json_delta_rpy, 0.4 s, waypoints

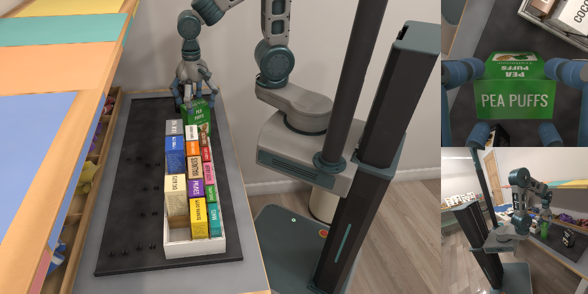R 428 116 158, 0 0 -100, 93 36 0, 91, tips 0 -55 158, 55 0 157, 0 55 157, -55 0 157. Base. Camera -158 868 704, 42 -66 -62, -85 -53 -1

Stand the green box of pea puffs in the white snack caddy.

{"arm": {"position": {"x": 0.2, "y": 0.2, "z": -15.5}, "rotation": {"roll": 0.2, "pitch": -0.4, "yaw": 0.0}, "index": {"index_x": 0.4, "index_y": 0.0, "index_z": 0.0}, "middle": {"middle_x": 0.0, "middle_y": 0.0, "middle_z": 0.1}, "ring": {"ring_x": -0.4, "ring_y": 0.0, "ring_z": 0.0}}, "base": {"forward": -0.1, "left": 0.1, "turn_left": 0.0}}
